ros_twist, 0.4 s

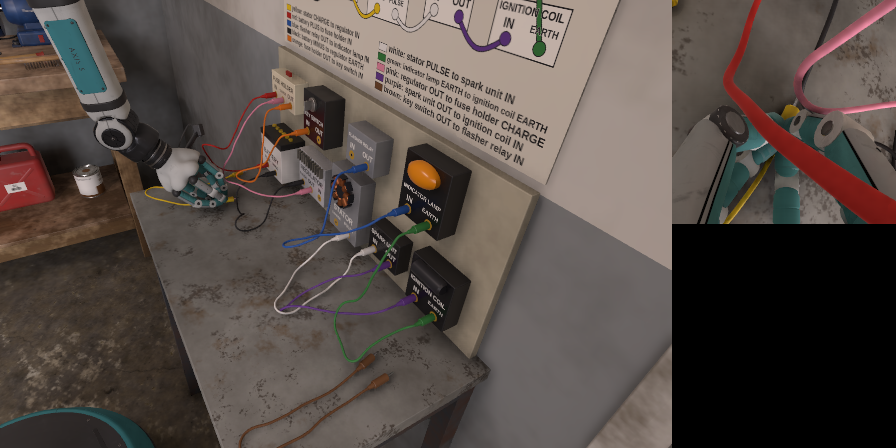R 621 36 20, 61 -29 -73, -61 -76 -21, 7, tips 0 -12 147, 7 -3 144, 8 9 147, -4 9 146, -9 -5 145. Base. Camera 216 -711 553, 59 55 -59, 71 -70 5

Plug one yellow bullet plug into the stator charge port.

twist: {linear: {x: -0.008, y: 0.003, z: 0.021}, angular: {x: 0.00, y: 0.00, z: 0.00}}
gripper: {position: 0.000}
thumb: {thumb_x: 0.000, thumb_y: 0.002, thumb_z: -0.001}
index: {index_x: 0.000, index_y: 0.000, index_z: 0.000}
middle: {middle_x: -0.002, middle_y: -0.002, middle_z: -0.003}
ring: {ring_x: 0.000, ring_y: 0.000, ring_z: 0.000}
little: {little_x: 0.000, little_y: 0.000, little_z: 0.000}
cmd_vel: {linear: {x: 0.000, y: 0.000}, angular: {z: 0.000}}
